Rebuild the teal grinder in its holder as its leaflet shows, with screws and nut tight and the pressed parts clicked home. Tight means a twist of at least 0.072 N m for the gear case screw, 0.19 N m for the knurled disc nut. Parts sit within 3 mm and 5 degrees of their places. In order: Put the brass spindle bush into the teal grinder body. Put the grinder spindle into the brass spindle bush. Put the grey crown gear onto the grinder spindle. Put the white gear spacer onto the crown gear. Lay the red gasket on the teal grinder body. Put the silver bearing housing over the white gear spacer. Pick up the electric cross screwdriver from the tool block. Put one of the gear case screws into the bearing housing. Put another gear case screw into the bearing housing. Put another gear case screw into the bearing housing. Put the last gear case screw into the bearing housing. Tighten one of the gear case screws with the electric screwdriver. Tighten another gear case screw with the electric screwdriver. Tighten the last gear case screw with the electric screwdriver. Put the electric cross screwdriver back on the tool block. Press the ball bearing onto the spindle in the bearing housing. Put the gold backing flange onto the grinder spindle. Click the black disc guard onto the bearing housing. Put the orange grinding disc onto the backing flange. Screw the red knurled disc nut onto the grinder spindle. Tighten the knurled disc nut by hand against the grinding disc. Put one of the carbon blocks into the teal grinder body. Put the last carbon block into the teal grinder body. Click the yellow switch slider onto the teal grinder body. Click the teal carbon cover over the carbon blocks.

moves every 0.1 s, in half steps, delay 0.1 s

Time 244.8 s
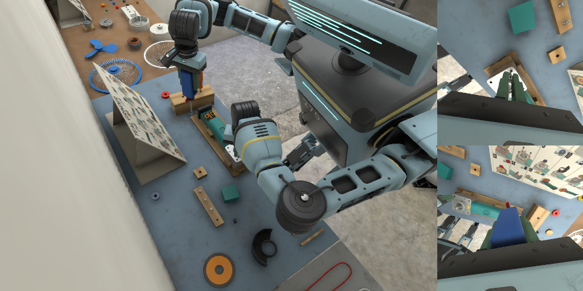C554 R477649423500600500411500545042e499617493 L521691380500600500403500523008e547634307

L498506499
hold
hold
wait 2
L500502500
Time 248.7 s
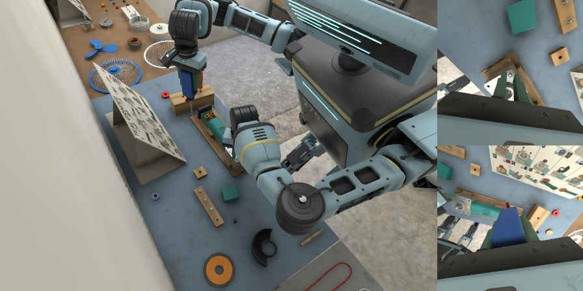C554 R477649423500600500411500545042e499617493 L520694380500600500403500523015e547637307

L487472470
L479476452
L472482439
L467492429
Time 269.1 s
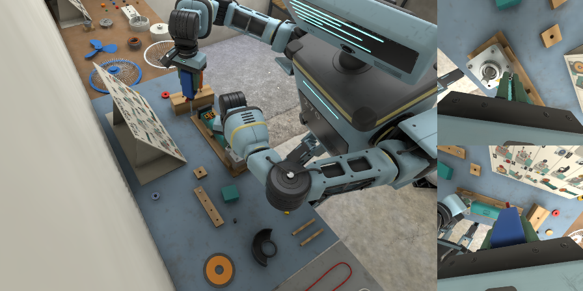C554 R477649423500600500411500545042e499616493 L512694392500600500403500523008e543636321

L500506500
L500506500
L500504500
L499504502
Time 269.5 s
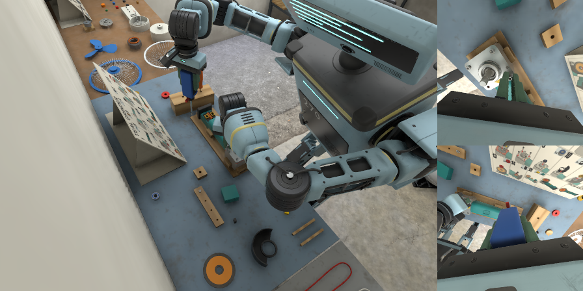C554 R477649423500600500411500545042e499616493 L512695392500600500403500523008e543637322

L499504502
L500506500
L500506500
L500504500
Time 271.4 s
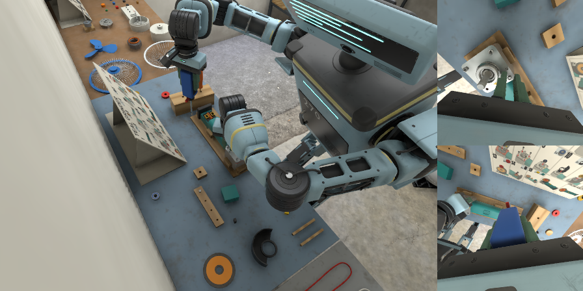C554 R477649423500600500411500545042e499616493 L512696392499600500403499523015e543638322

L494480490500500500504
L485472478
L476470466
L467476449
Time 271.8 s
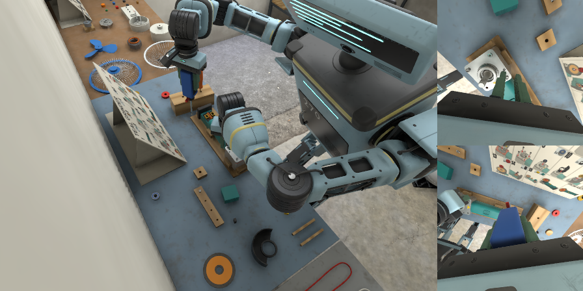C554 R477649423500600500411500545042e499616493 L510691389499600500403499523019e543635320

L458482435
L452494427
L451506424
L453522423
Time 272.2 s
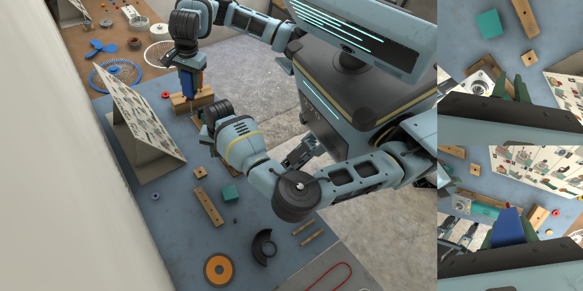C554 R477649423500600500411500545042e499616493 L500689375499600500403499523019e545633313

L456532423
L461540430
L464544441500498500504
L472546457
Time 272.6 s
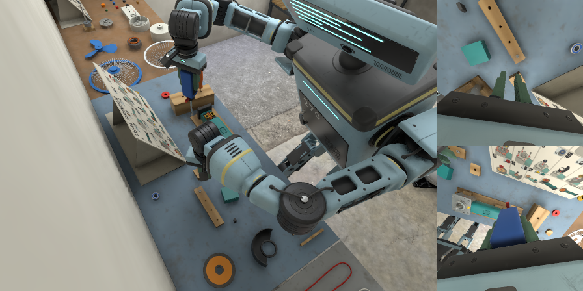C554 R477649423500600500411500545042e499616493 L491696359500600500403499523019e548636307

L479542468500500500497
L489534482
L495526493
L498516499
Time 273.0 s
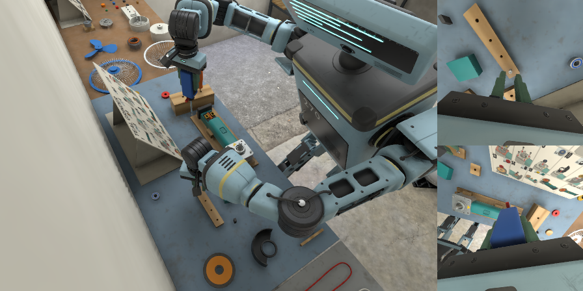C554 R477649423500600500411500545042e499616493 L488704354500600501403500523020e548640307

L500508500
hold
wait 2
L499502502
L501504503
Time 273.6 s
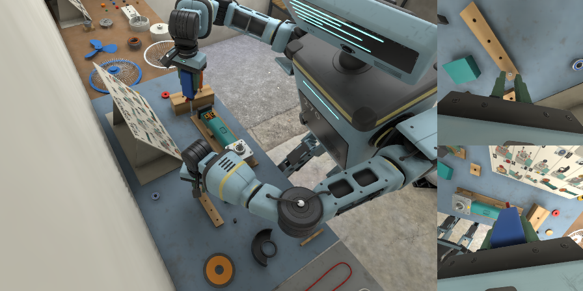C554 R477649423500600500411500545042e499616493 L487706353500600500403500523020e549641307

L501510503
L499512502
L499512502
L500510500
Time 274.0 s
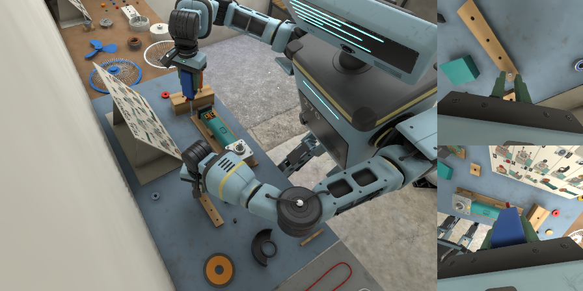C554 R477649423500600500411500545042e499616493 L487708354500600500403500523020e548642308

L500510500
hold
L500502500
hold
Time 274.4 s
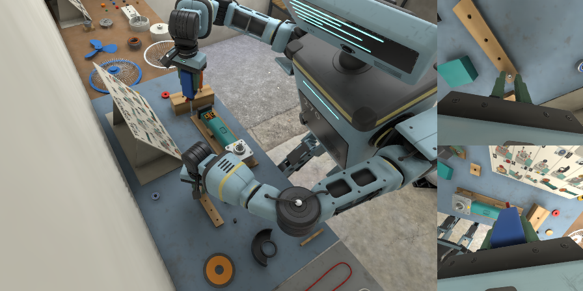C554 R477649423500600500411500545042e499616493 L487710354500600500403500523020e548643309

hold
L500500500500500500496
hold
L500500500500500500496
hold
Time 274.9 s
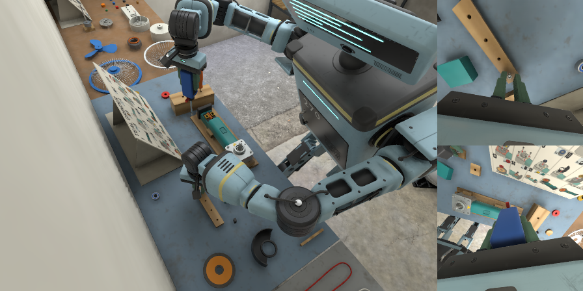C554 R477649423500600500411500545042e499616493 L487710354500600500403500523016e548643309

L500500500500500500497
hold
L500500500500500500497
hold
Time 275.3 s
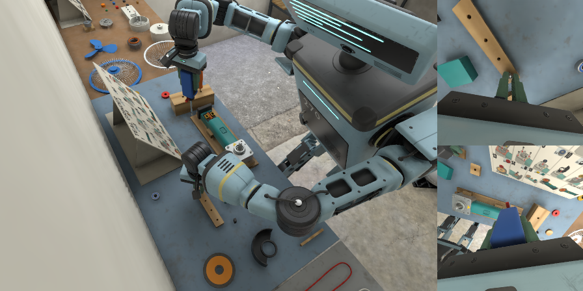C554 R477649423500600500411500545042e499616493 L487710354500600500403500523009e548643309

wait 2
L502498501
L502494501
L501488498
L503480499
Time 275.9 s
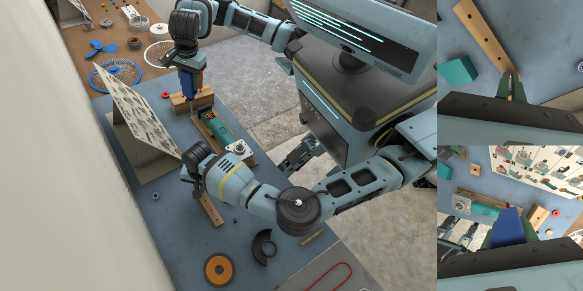C554 R477649423500600500411500545042e499616493 L487710354500600500403500523008e548643308

L503468504
L504456509
L507448520
L513444530
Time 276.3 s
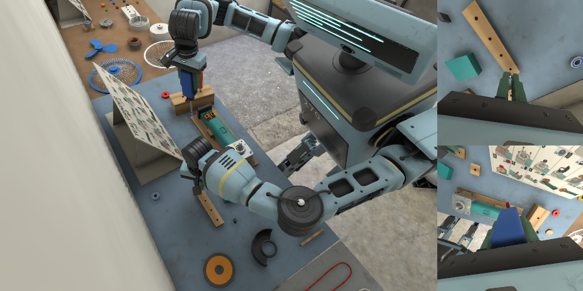C554 R477649423500600500411500545042e499616493 L487704354500600500403500523008e548640308

L521440544
L530446553
L535452561
L539458565
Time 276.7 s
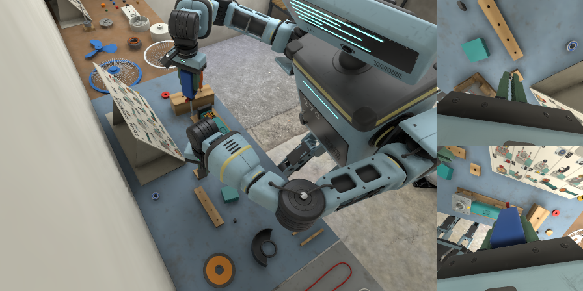C554 R477649423500600500411500545042e499616493 L492691364499600500403499523008e547634309

L541464571
L543468570
L547474568
L551480565
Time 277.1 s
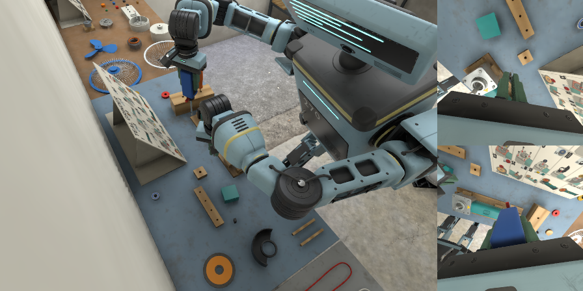C554 R477649423500600500411500545042e499616493 L501683378499600500403499523008e544630315

L553488564
L554494563
L557506557
L558516548
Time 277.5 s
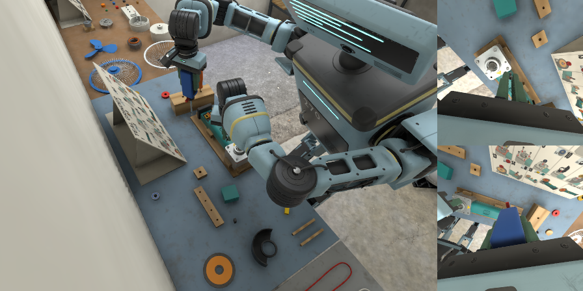C554 R477649423500600500411500545042e499616493 L512680392500600500403500523008e542629321

L553526537
L541534525
L529538514
L519538504
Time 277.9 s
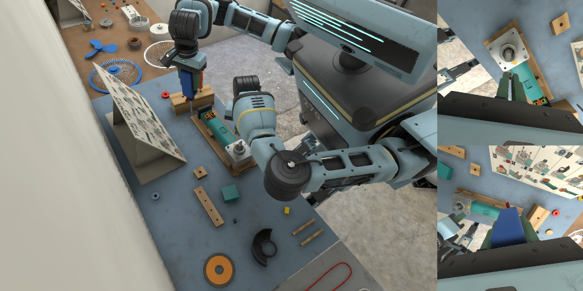C554 R477649423500600500411500545042e499616493 L523685401500600500403500523008e542632326

L512530500
L503522499
L500514500
L500510500
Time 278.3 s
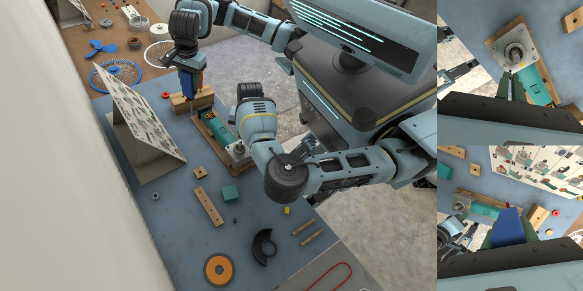C554 R477649423500600500411500545042e499616493 L526691401500600500403500523008e542635326

hold
hold
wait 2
L502500501
L503502504
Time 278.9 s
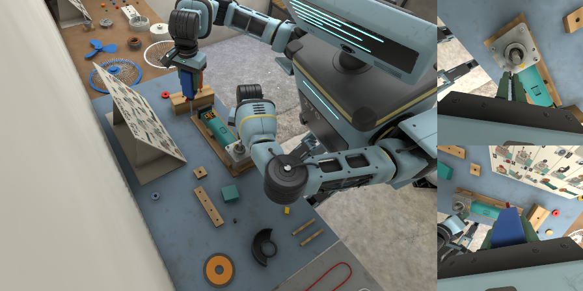C554 R477649423500600500411500545042e499616493 L526693401500600500403500523008e542636326

L503504504
L503504504
L501504503
L499504502
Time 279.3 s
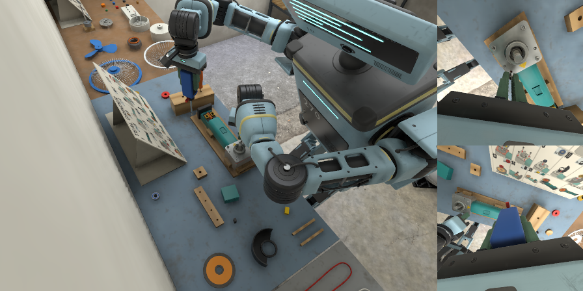C554 R477649423500600500411500545042e499616493 L526693402500600500403500523008e542636326

L498504499
L500504500
L500506500
L500508500
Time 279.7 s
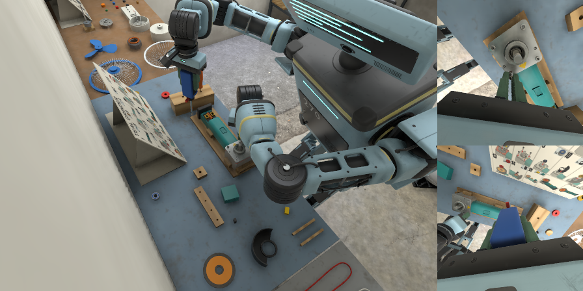C554 R477649423500600500411500545042e499616493 L526694402500600500403500523008e542637327

L501506498
L501506498
L502506501
L502506501
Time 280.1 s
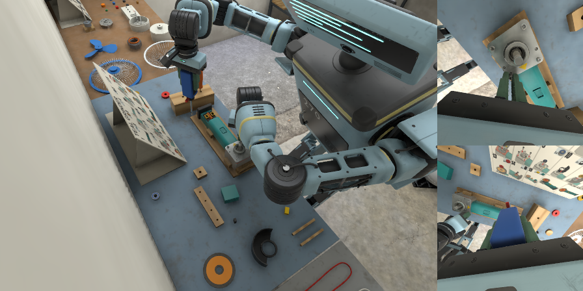C554 R477649423500600500411500545042e499616493 L526696402500600500403500523008e542637326

L500506500
hold
L500502500
L500502500
